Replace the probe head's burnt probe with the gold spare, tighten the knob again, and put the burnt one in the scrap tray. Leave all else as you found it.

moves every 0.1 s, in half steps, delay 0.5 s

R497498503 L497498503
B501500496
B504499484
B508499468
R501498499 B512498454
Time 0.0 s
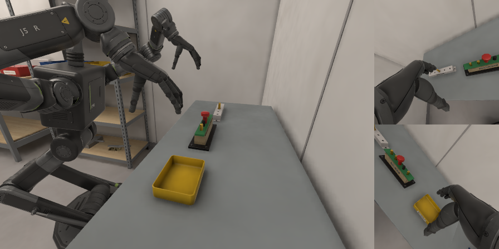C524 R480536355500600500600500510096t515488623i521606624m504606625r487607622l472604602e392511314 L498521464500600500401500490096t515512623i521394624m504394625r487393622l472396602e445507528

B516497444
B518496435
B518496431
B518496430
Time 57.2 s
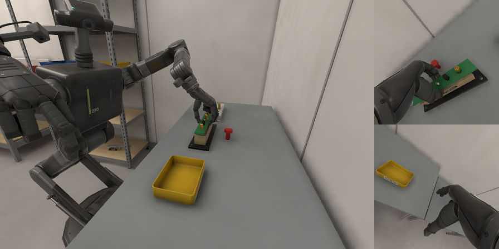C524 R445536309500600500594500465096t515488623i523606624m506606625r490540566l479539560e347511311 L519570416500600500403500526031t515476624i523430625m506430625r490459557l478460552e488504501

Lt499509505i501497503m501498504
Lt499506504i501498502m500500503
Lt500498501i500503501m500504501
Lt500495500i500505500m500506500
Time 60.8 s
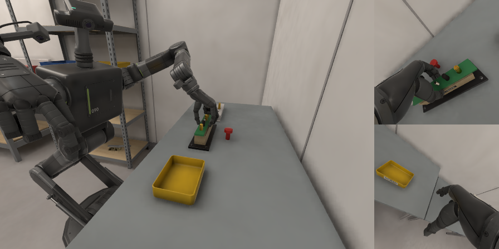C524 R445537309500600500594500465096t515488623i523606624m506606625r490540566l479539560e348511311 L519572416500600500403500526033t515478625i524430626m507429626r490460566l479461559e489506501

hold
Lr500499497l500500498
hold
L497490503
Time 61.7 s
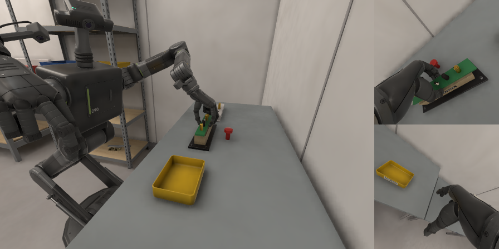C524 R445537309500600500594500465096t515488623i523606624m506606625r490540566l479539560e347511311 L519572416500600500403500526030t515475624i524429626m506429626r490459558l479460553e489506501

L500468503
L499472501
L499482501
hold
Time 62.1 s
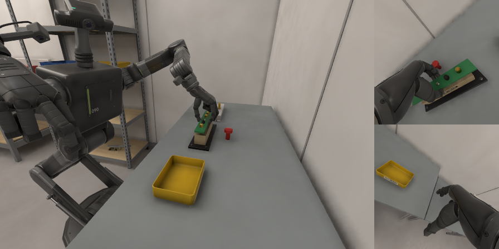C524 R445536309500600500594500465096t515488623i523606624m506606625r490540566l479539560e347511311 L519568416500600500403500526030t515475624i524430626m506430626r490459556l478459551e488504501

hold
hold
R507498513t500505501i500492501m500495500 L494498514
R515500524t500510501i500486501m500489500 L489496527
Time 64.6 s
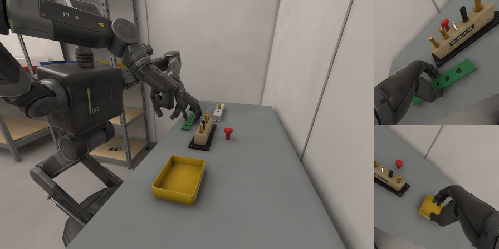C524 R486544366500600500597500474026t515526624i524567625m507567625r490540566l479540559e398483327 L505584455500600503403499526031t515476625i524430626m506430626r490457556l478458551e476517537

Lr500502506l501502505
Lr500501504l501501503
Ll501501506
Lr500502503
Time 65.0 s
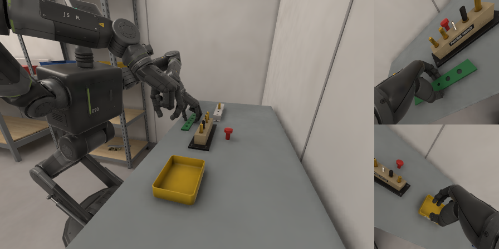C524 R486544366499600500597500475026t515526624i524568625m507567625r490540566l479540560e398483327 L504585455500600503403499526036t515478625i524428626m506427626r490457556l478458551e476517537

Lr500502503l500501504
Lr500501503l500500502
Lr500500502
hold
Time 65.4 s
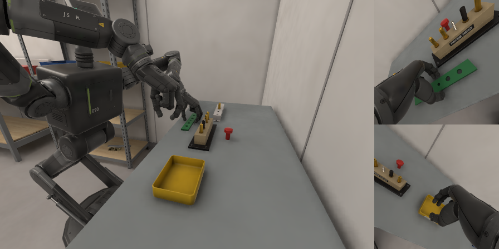C524 R486544366500600500597500475026t515526624i524568625m507567625r490540566l479540560e398483327 L504584455500600503403499526046t515484625i524422626m506422626r490459561l479460555e476517537

Lr500499501
Lr500499501
R496496498 L497498497
hold
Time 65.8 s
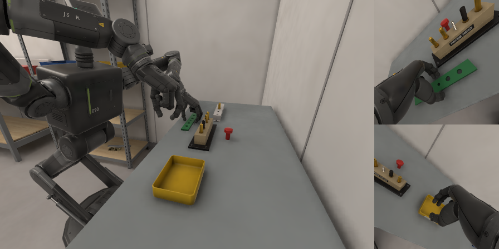C524 R486544366500600500597500475026t515526624i524568625m507567625r490540566l479540560e398483327 L504584455500600503403499526046t515484625i524422626m506422626r490461564l478461559e476517537

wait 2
L497484500
L497468500t500497500i500504500m500504500
L499440501t500494500i500506500m500506500
L500416503497500500500i500506500m500506500e477472511
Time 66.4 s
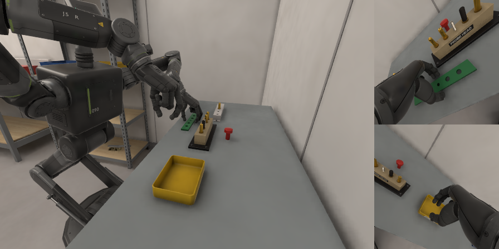C524 R486544366500600500597500475026t515526624i524568625m507567625r490540566l479540560e397483327 L504585454500600503403499526046t515484625i524422626m506422626r490460566l479461560e477517537

L507398507t500495500i500506500m500506500e471468516
L518394516497500500500t500495500i500505500m500505500e470476520
L540412534497500500500t500499499i500502499m500502499e470494529
L564436550497500500500t501492498i499505499m500504498r500500499l500500499
L580464564t500498500i500501500m500501500r500500501l501500500
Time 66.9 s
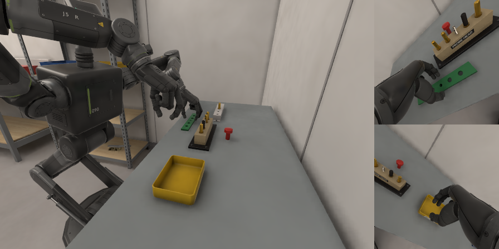C524 R486544366500600500597500475026t515526624i524568625m507567625r490540566l479540560e397483327 L504579454500600503403499526041t515481625i524426626m506426626r490460566l479461560e475516538

L589484570r500500501
L590496572r500500501l500500501
L589498573
L587498571
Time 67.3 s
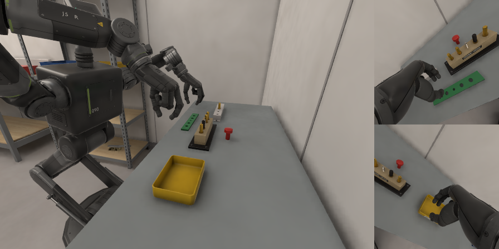C524 R486544366500600500597500475026t515526624i524568625m507567625r490540566l479540560e397483327 L508560458500600501403500526029t515476625i524432625m506432626r490460566l479461560e469511542

L586502570e498508504
L572520558
L554538542
L529544522
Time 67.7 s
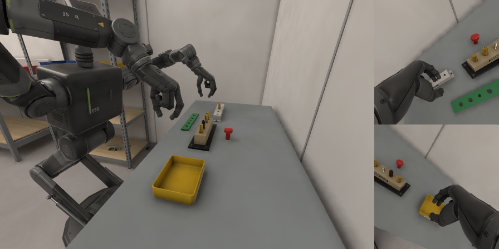C524 R486544366500600500597500475026t515526624i524568625m507567625r490540566l479540560e398483327 L526556471499600500403500526025t515474624i524433625m506433625r490460566l479461560e466517547

L510534507
L499518499
hold
hold
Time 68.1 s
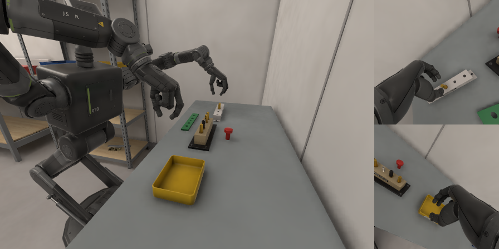C524 R486544366500600500597500475026t515526624i524568625m507567625r490540566l479540560e397483327 L543557484500600500403500526026t515474625i524433625m506433626r490460566l478461560e466519548

hold
hold
hold
hold
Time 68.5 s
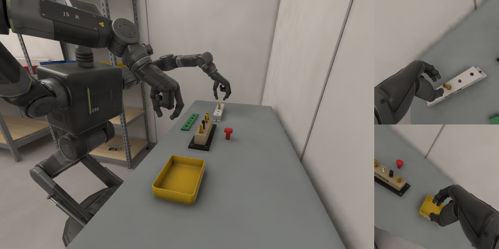C524 R486544366500600500597500475026t515526624i524568625m507567625r490540566l479540560e397483327 L547565488500600500403500526026t515474625i524433625m506433626r490460566l478461560e467522549

hold
L497496497
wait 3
R497496497 L497496500
R496494493501502499500
R493492484
R491488473503504497500
R487484463504506496500e469504488
R486480453507508496500e461502488
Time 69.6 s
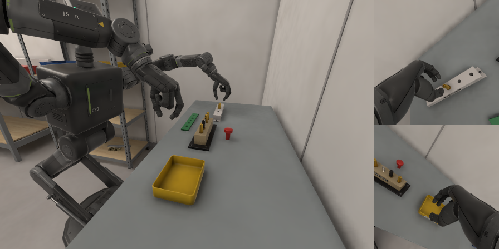C524 R486544366500600500597500475026t515526624i524568625m507567625r490540566l479540560e397483327 L547565487500600500403500526026t515474625i524433625m506433626r490460566l478461560e467522549

R482476446507508496500e454506483
R476472437509508495500e445512477
R471472431512510492500e437518474
R465474426514510492500e430524473
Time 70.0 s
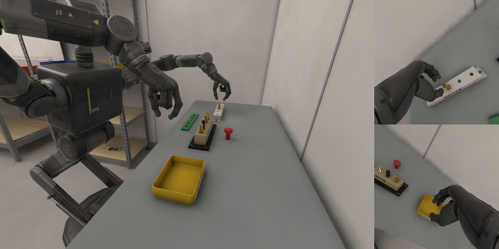C524 R485542362501600501596500473026t515526624i524568625m507567625r490540566l479540560e395484325 L547565487500600500403500526026t515474625i524433625m506433626r490460566l478461560e467522549

R461476424519510491500e426532471
R458478424520508489500e424542470
R455480424523506486500e422552470
R454486428526506484500e423562471
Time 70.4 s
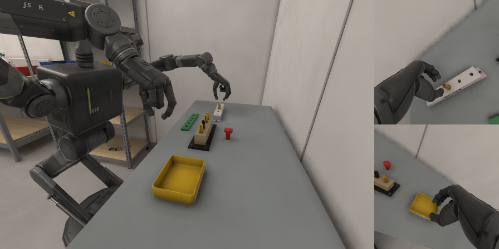C524 R482538352504600507595498468026t515526624i524568625m507567625r490540566l479540560e386485322 L547565487500600500403500526026t515474625i524433625m506433626r490460566l478461560e467522549

R455492435529504481500e429572471
R458500444532500481500e434584471
R463506452533496477500e444596473
R471512464535492475500e457608475
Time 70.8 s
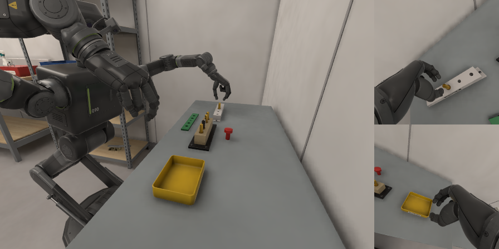C524 R474533337513597519592496461026t515526624i524568625m507567625r490540566l479540560e371491316 L547565487500600500403500526026t515474625i524433625m506433626r490460566l478461560e467522549

R482516476535490473500e471614478
R498518483532490470500r500500501e485618481
R512518489526492467500e506624483
R527516494519492468500e526622486 Le501492499
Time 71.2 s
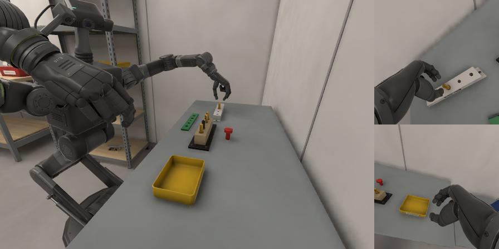C524 R467532325525589538591492459026t515526624i524568625m507567625r490540566l479540560e357506310 L547564487500600500403500526026t515474625i524433625m506433626r490460566l478461560e467522549

R544518502515494472500e547616491
R560520520512492475500e569606495
R573520541512488480500
R582518563510484488500
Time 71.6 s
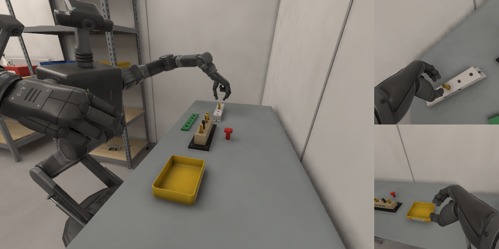C524 R465535321538571559591483462026t515526624i524568625m507567625r490540566l479540560e350528306 L547564487500600500403500526026t515474625i524433625m506433626r490460566l478461560e467522549

R586512584506480492500e614556507
R588504607502478493500e621536511
R586494625496474496500e627518517
R580488639492472497500e630502523
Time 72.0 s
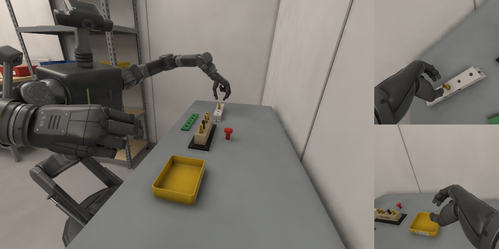C524 R475539323547557568588470464026t515526624i524568625m507567625r490540566l479540560e358552304 L547564487500600500403500526026t515474625i524433625m506433626r490460566l478461560e467522549

R573490649486472502500e629484529
R561498651481474509500e622468533
R549508647476476515500e615454537
R536518637471480519500e602444541
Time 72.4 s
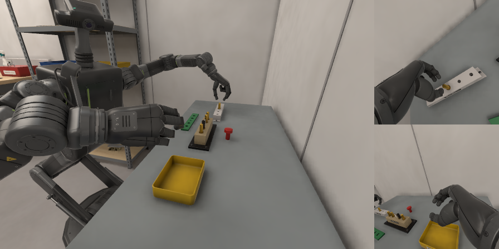C524 R492541341539552576591466477026t515526624i524568625m507567625r490540566l479540560e381564305 L547565487500600500403500526026t515474625i524433625m506433626r490460566l478461560e467522549

R527524624467484523500e594434543
R519526609463490522500e585428546
R515528594460494519500e572426547
R512526580457496513500e564422550
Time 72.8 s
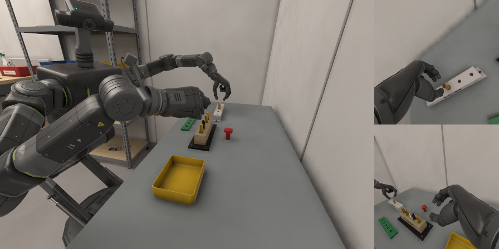C524 R506540371521561576595468499026t515526624i524568625m507567625r490540566l479540560e407562311 L547565487500600500403500526026t515474625i524433625m506433626r490460566l478461560e466522549

R510520562457500510500e554424551
R507520548457504507500e545428551
R506516536460506505500e537428550
R506512524460506502500e530432549
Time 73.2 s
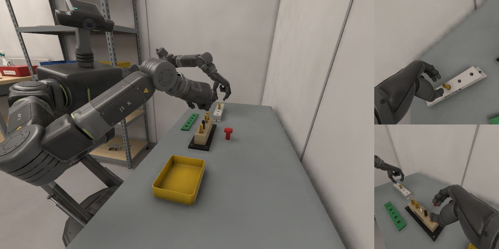C524 R511546395503579561598484515026t515526624i524568625m507567625r490540566l479540560e426549319 L547565487500600500403500526026t515474625i524433625m506433626r490460566l478461560e466522549

R507506516465506501500e523442544
R507504510468508498500e520452542
R507500504473508498500e515454539
R506498500477508497500e512464533
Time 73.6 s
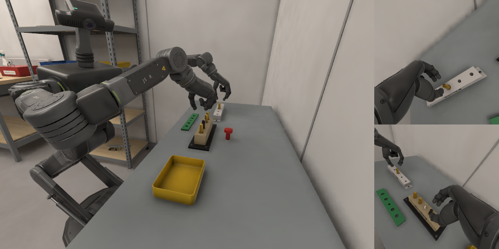C524 R513552406497593536598497517026t515526624i524568625m507567625r490540566l479540560e437535329 L547565487500600500403500526026t515474625i524433625m506433626r490460566l478461560e466522549

R504496499480506497500
R501498499486504497500e507478521
R500496497492502497500
R497496497
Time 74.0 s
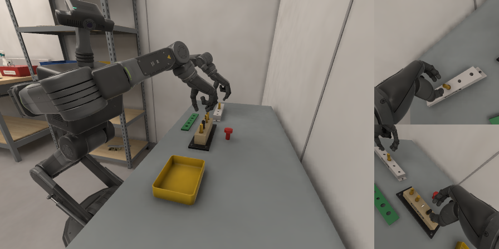C524 R515554408498599513599500513026t515526624i524568625m507567625r490540566l479540560e442523337 L547565487500600500403500526026t515474625i524433625m506433626r490460566l478461560e466522549

hold
R499498499500500500500
hold
R497498500
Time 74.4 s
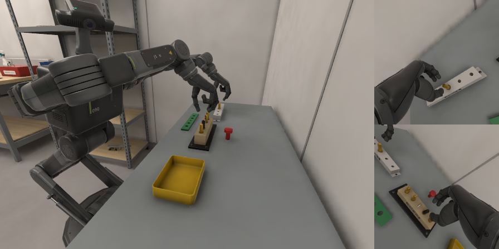C524 R517554408500600501600500509026t515526624i524568625m507567625r490540566l479540560e443517343 L547565487500600500403500526026t515474625i524433625m506433626r490460566l478461560e466522549

hold
hold
hold
R496498498
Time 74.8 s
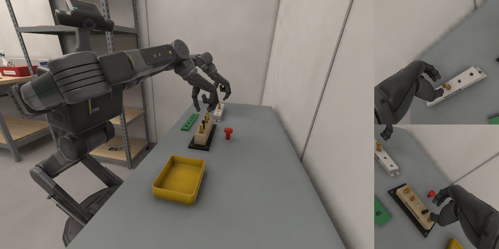C524 R517554408500600500600500509026t515526624i524568625m507567625r490540566l479540560e443516343 L547565487500600500403500526026t515474625i524433625m506433626r490460566l478461560e466522549

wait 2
Rt500501500i500499500m500499500 L496498498t500498500i500501500m500501500
R496510498t500502500 L494504497t500496499m500502499l500500499
R496524498t500507499i500497499m500497499r500501498l500500499 L493514496t500492498i500504499m500504499r500500498l501500498
R497548500t500502500i500499500m500499500r500500499l500499500 L490528496t500498500i500501500m500501500r500500499l501500500
R497564500t500505499i500497499m500497499r500500499l500500499 L490538496499500501500t500496499i500502499m500502499r500500499l500500499
R497560500t500498500i500499500m500500501r500500501l500500501 L494534497t500503501i500499500m500499500r500500501l500500501
R496540498 L496524498
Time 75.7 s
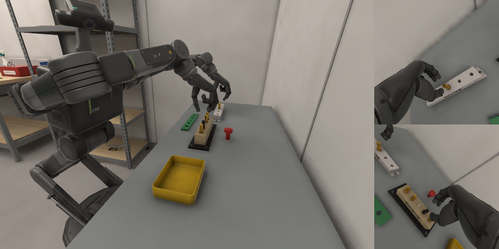C524 R516554408500600500600500509026t515526624i524567625m507567625r490540566l479540560e443516343 L547565487500600500403500526025t515473625i524433625m506433626r490460566l478461560e466522549

R496518498500500500500 L496510498i500499501m500499501
hold
R497498500
Rt500502500i500499500m500496499e501492504 Lt500497500i500503500m500502500
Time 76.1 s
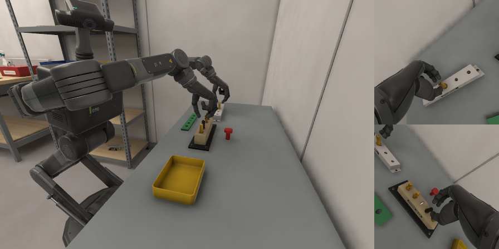C524 R516562408500600500600500509019t515531624i524565625m507565625r490540565l479539559e444520342 L545570487500600500403500526018t515469624i524436625m506436625r490460565l479461559e466523549

Rt500504500i500496500m500494499 Lt500495500i500506500m500505500
Li500506500m500505500
Rt500503500i500496500m500495500 Lt500496500i500506500m500505500
Rt500503500i500496500m500496500 Lt500496500i500506500m500505500
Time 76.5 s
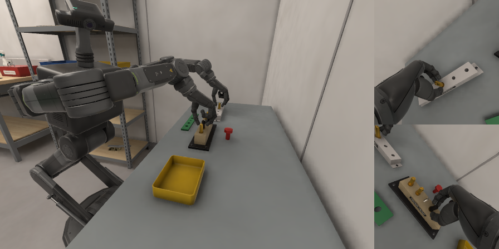C524 R516568408500600500600500509021t515529624i524565625m507565626r490540566l479539560e444523341 L545573486499600499403500526021t515471624i524435626m506435625r490460566l479461560e466524550

Rt500503500i500496500m500495500 Lt500496500i500506500m500505500
Rt500503500i500496500m499500500 Lt500501500i500507500m500501500
Rt500503500i500496500 Lt500496499i499502499m500502499
Rt500501500i499500500m500498499l500500499 Lt501491497i499503498m500504498r500500498l500500498
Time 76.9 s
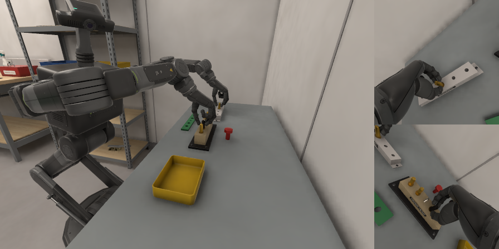C524 R516568408500600500600500509014t515532624i524561625m507560625r490540566l479539560e444522341 L545574486499600499403500526012t515467624i524440626m506439625r490460566l479461560e466525550

Rt500505498i499498499m500494498r500500498l500500498 Lt501488496m500505497r500500497
Rt501506498r500500497l501500497 Lt501492497m500504498l501500497
Rt501507498i499496499m500494498 Lt500492498i499504499m500505498r500500497
Rr500500497l501500497 Li499505498m499506498r500500497l501499498
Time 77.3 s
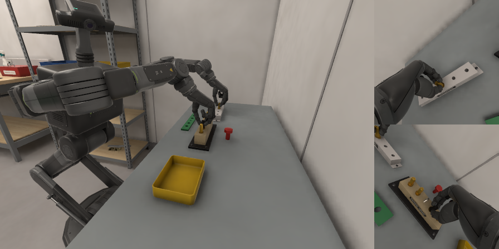C524 R516568408500600500600500509008t515535624i524558625m506557626r490540566l479539560e444522341 L545573486500600499403500526006t515465625i524445627m506442626r490460566l479461560e466525550

Rt500507498r500500497 Lr500500497l500500498
Rl500500498 Lt501491497r500500497l500500498
Rr500500497l500500498 Lr500500497l500500498
R497492500 L497492500t501490497l500499498
